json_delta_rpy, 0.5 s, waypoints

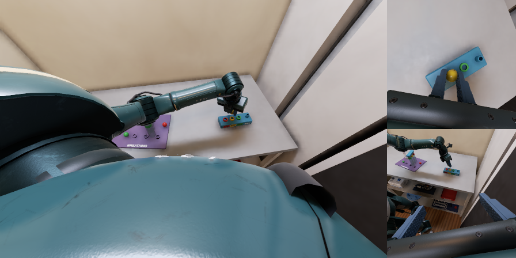R 254 -340 389, 48 66 -58, 87 -44 22, 110. L 558 115 78, 34 -9 -93, 0 -100 9, 21. Base. Head 32 56. Camera 90 37 576, 48 30 -82, 52 -85 0

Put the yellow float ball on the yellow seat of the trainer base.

{"right": {"position": {"x": 0.0, "y": 0.2, "z": 0.1}}, "left": {"position": {"x": 0.0, "y": -7.6, "z": -7.9}, "rotation": {"roll": -0.1, "pitch": -0.1, "yaw": -0.4}, "grip": 0.10}, "base": {"forward": -0.1, "left": 0.0, "turn_left": 0.0}, "head": {"pan": -0.1, "tilt": 0.0}}
